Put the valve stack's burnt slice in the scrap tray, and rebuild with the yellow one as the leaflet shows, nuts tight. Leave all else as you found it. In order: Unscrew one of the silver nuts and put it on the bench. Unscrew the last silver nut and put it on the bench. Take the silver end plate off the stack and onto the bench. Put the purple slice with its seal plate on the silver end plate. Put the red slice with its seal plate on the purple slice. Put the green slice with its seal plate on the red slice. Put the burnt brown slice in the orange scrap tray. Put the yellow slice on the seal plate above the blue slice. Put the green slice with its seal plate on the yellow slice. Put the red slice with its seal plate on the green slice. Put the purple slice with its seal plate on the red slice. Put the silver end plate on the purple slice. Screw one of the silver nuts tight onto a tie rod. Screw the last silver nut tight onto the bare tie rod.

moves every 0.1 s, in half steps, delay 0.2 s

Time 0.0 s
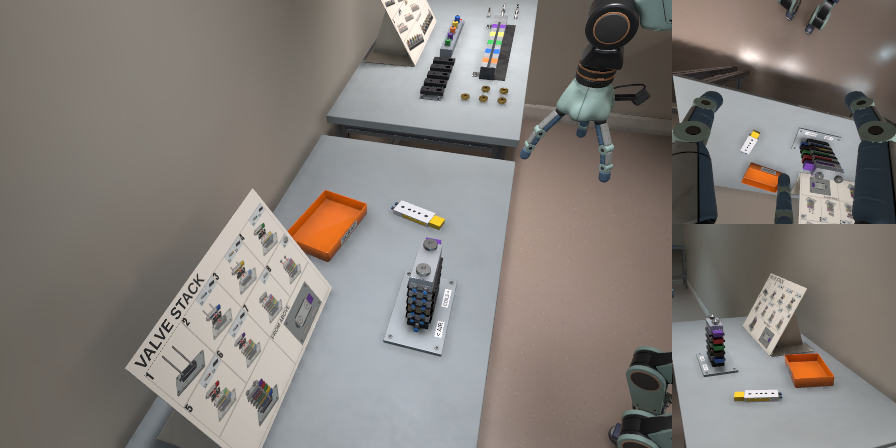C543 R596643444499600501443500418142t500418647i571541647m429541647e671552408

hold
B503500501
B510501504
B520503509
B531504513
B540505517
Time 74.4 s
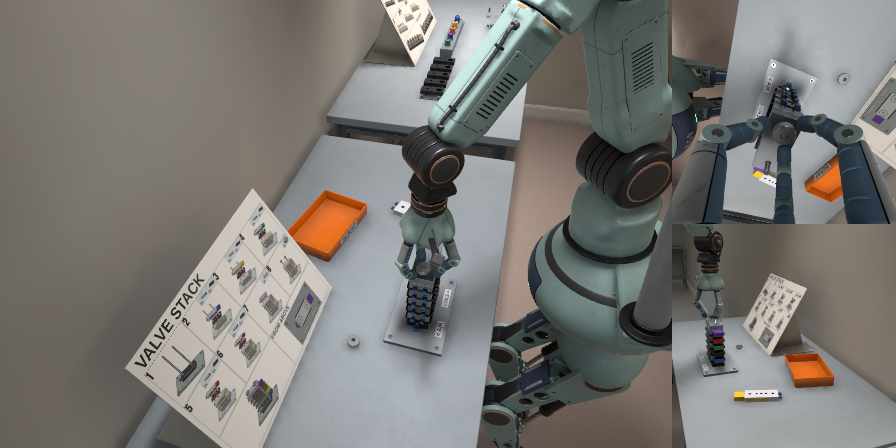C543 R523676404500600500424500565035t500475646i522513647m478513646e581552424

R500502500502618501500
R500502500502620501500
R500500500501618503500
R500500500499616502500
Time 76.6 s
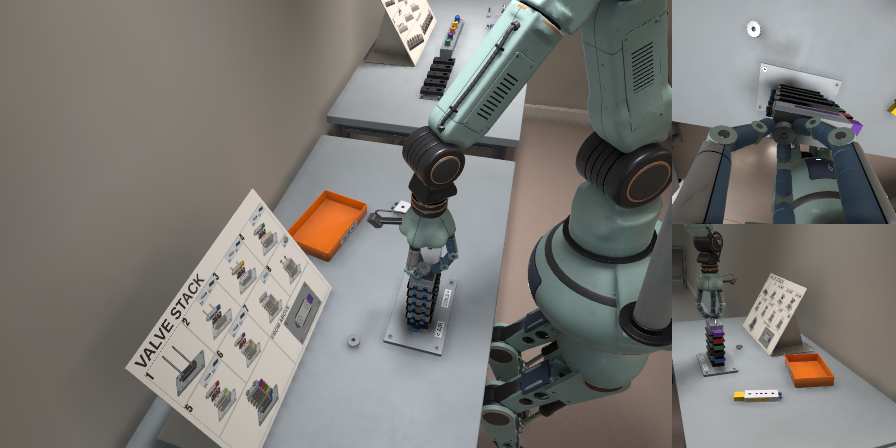C543 R523676404500600500547500588022t500481646i515511646m483509646e581552424

R500498500498388499500t500514494i485486491m514493493
R500498500498388499500i485486490m515492492
R500498500500386500500
R500500500500386500500t500514493i485485490
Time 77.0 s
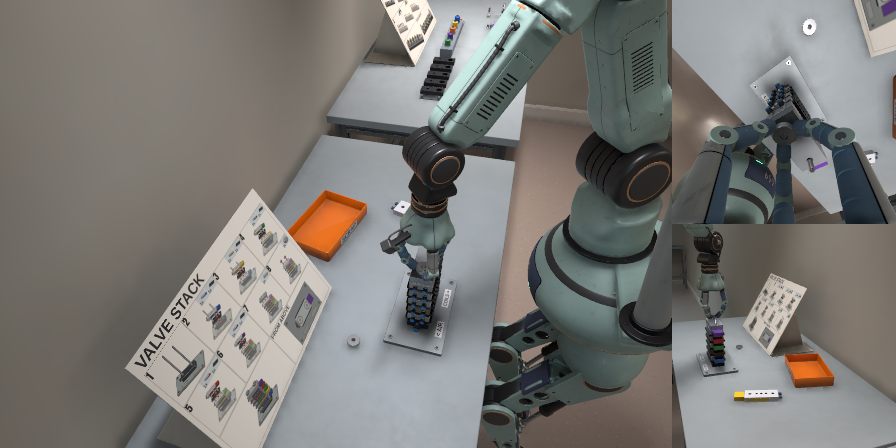C543 R523676404500600500468500595022t500481646i515511646m484509645e581551424

R500498500498386499500
R500498500498386499500
R500498500500384500500
R500498500500384500500
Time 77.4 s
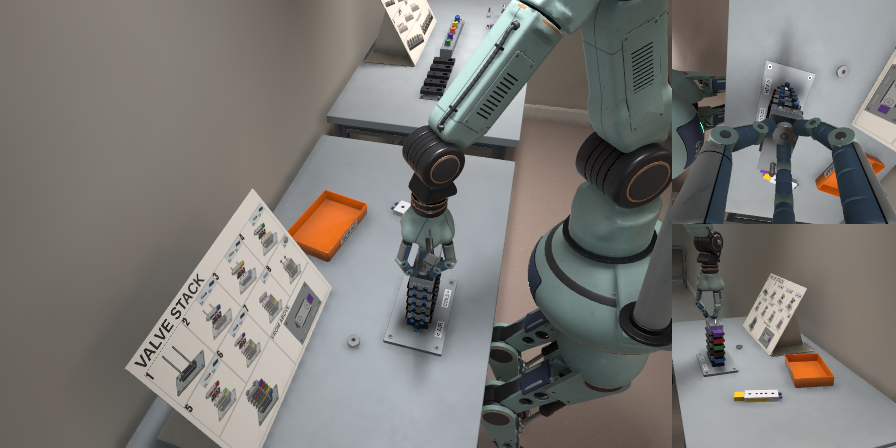C543 R523676404500600500408500539021t500481646i515511646m484509645e581551424

R501498498500388500500
R500498500500386500500
R500498500498388499500i485484490m515493493
R501498498499388497500
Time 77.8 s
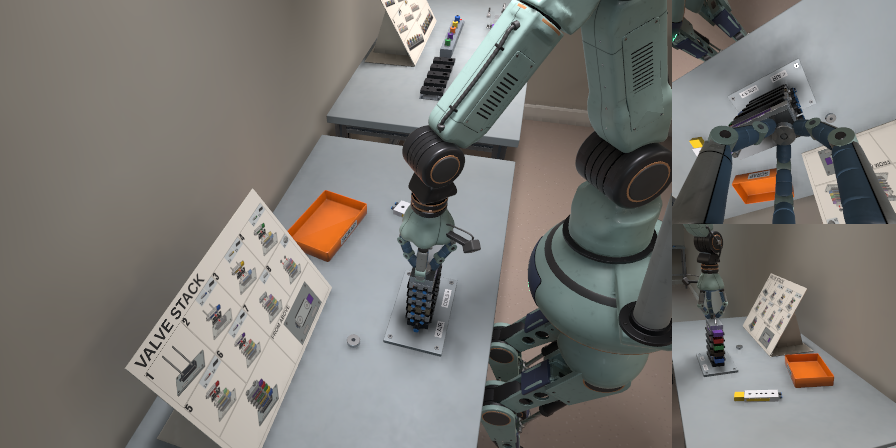C543 R523676404500600500410500456021t500481646i515511646m484509645e581551424

R500498500500388500500
R502498501500386500500
R502500501500384500500m512493493
R502500501500388500500
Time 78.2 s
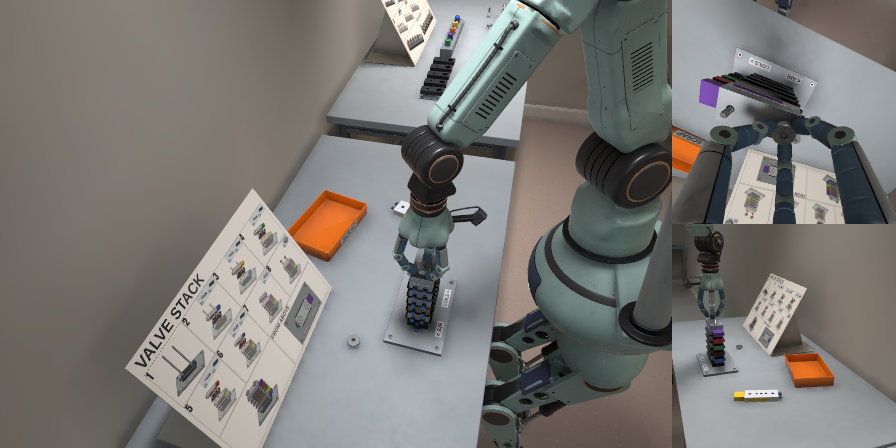C543 R523675404500600500474500403021t500481646i517510647m485510645e581551424

R502498501498388499500
R502498501498386499500
R502498501500386500500
R500498500500396500500
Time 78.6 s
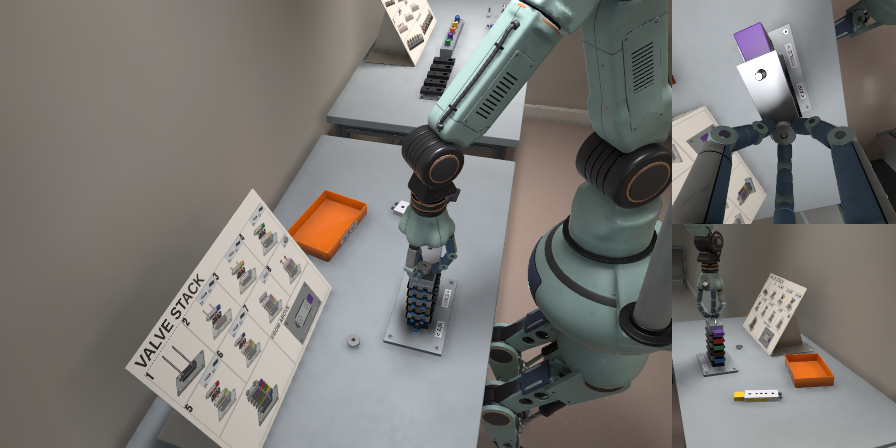C543 R523675404500600500555500417021t500481646i517510647m485510645e581551424

R500498500500434500500
R500498500500476500500
Rt500513494i487486491m508494496
Rt500511495i489488492m505496497
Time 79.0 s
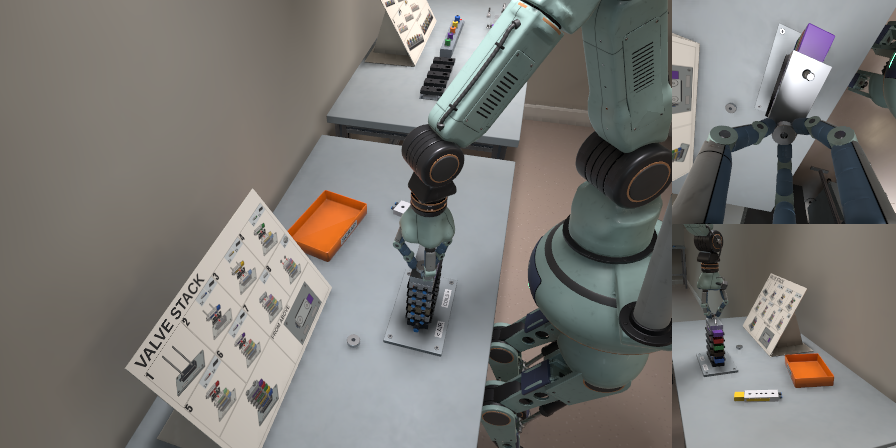C543 R523675404500600500589500454021t500481646i517509647m485509645e581551424

R500498500
R500488500
R500476500t500512495
R500460500500502500500
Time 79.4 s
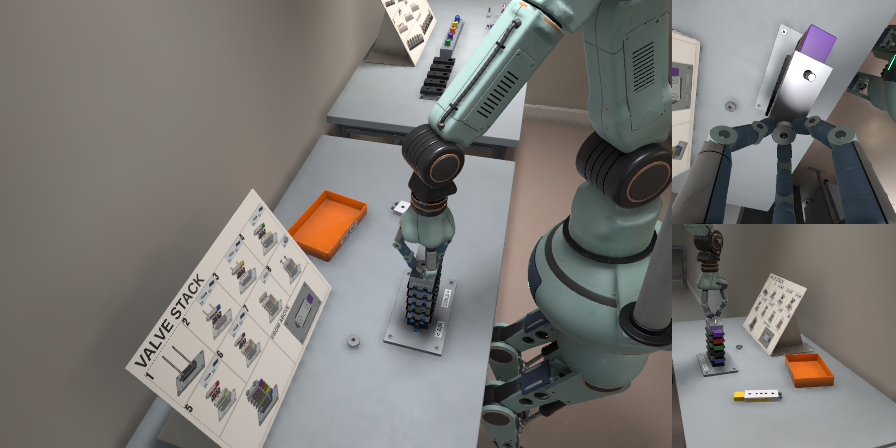C543 R523674404500600500589500454022t500480647i517509646m485509645e582551424

R499450497500506500500
R493456489500518500500
R488474481500532500500
R480504472500548500500
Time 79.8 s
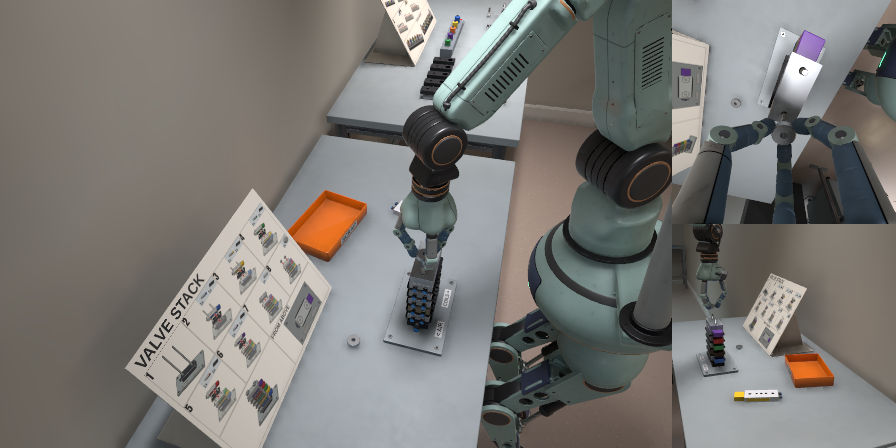C543 R523665403500600500586500448022t500480647i517509646m485509645e587549425

R477528462501564498500m505495498
R474546455501576498500t500514494i487487492m507494497
R471554451502582501500t500515493i485486491m509493496
R471558451501584503500t500516492i484485489m511492494
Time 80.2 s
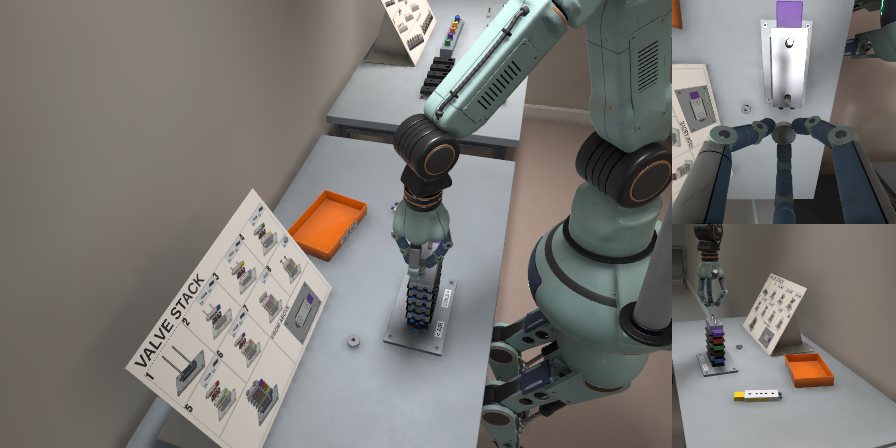C543 R518669395501600500554500416022t500480647i517509646m484509645e579552421

R471558449499586502500
R471560451499584502500
R471564451499584502500
R474574455499578502500
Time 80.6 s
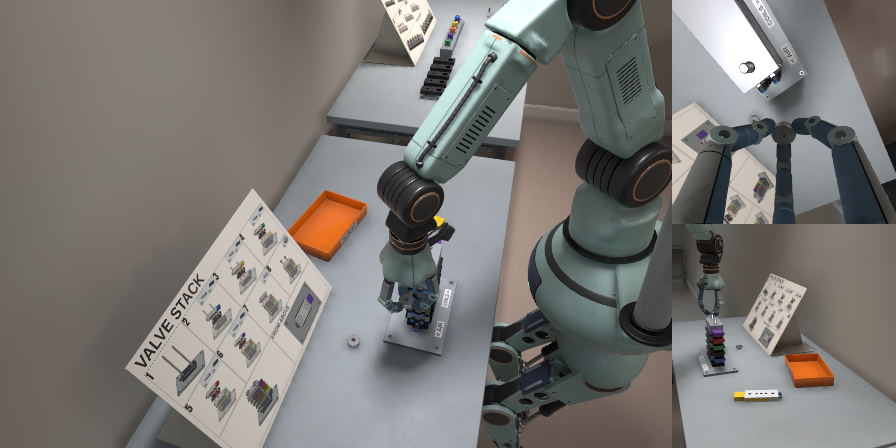C543 R511682384501600501494501400021t500481646i517509646m485509645e566559413

R476584460499572502500
R481592470499554502500
R488592479499536502500
R495580490499520502500m510493495
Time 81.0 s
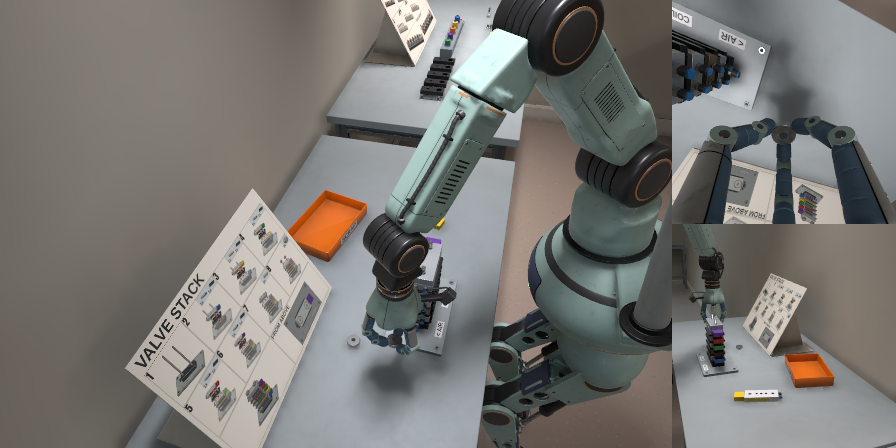C543 R506700376500600501446501416021t500481646i517509646m485509645e553571404

R499566497
R500544500
R500530500
R499522502t500514494i486487491m506495497
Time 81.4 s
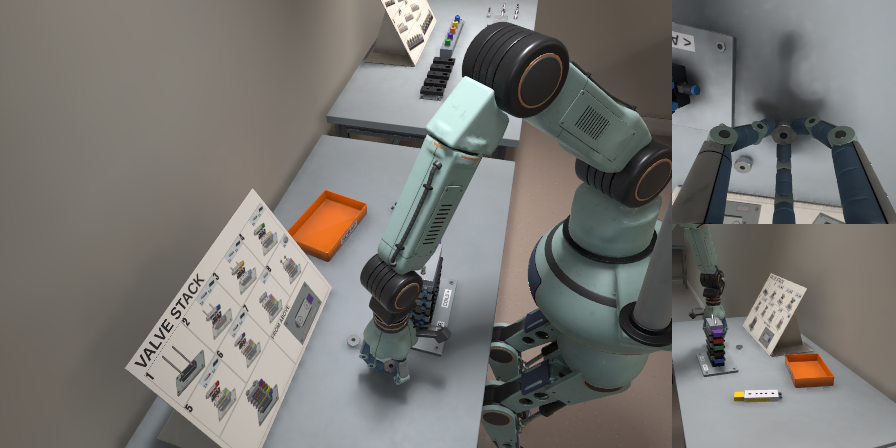C543 R505714374500600500439500421021t500481646i517509646m485509645e545580400

R499514502t500512495i489488493m503497499
R502506501i488488493
R502502501t500513494m504496498
hold
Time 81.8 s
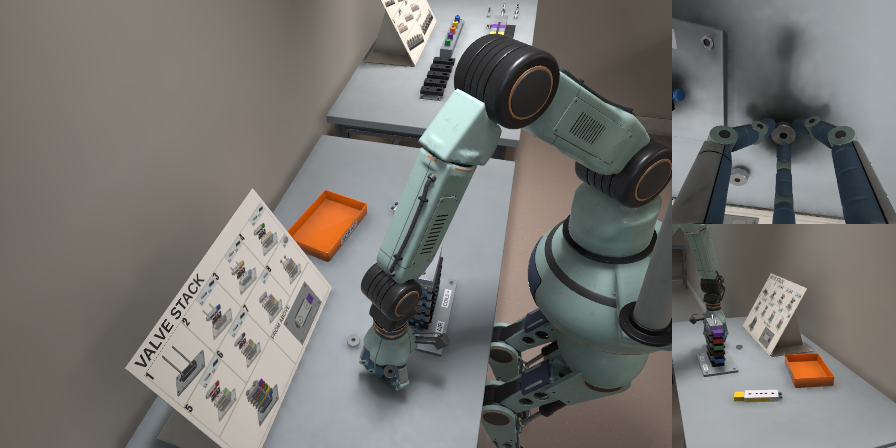C543 R505717374500600500439500421022t500480647i517509646m484509646e544582399

hold
Rt500507498i494494497m502498499
Rt500499500i500499500m501500500
Rt500498500i502501500m498501500
Rt500496500i504502500m496502500
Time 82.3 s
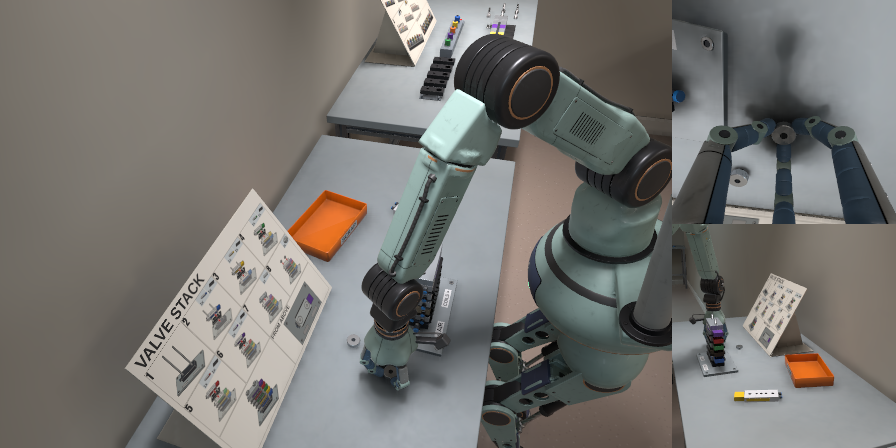C543 R505717374500600500439500421023t500480647i517510646m484509646e544582399

Rt500494500i506503500m493504500
Rt500494500i506503500
Rt500494499i506503500
hold
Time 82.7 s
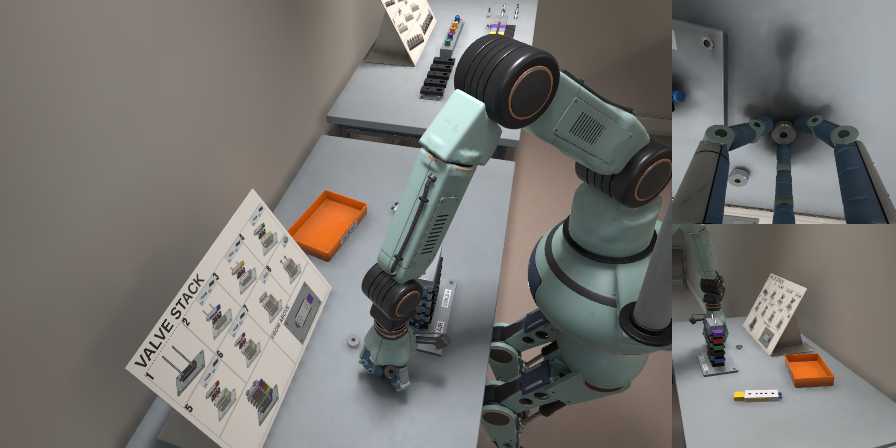C543 R505717374500600500439500421033t500475647i521512646m479512646e544582399

Rt500501500i503502500
hold
hold
Ri499499500
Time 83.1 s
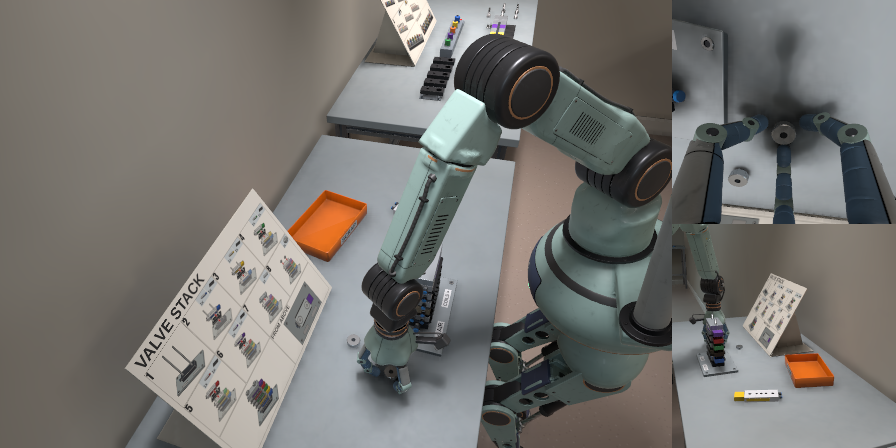C543 R505717375500600500439500421040t500472646i526515646m477513646e544582399

Ri498499500
R498492499
R498476499
R500454500
R500432500499500497500
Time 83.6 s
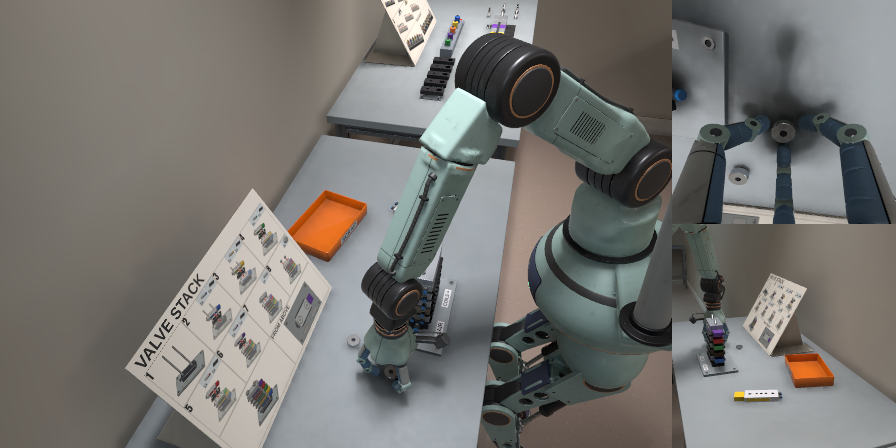C543 R505715374500600500439500421039t500473647i524514646m477513646e545580400

R501414503499502497500
R502404507500508500500
R506402519502518501500
R512402532501530498500
